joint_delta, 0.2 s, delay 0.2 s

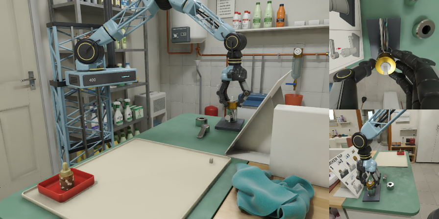R joints -46 52 -28 83 28 52 173, 745 373 969, 0 0 -100, -96 -29 0, 44, tips 0 -31 176, 30 25 177, 0 37 178, -30 24 177. Torso joints 581. Camera 1378 -644 1216, -72 65 -23, 68 74 -2

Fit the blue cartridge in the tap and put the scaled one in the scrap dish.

R498501497501502500482486t500501500i500500500m500499500r500500500
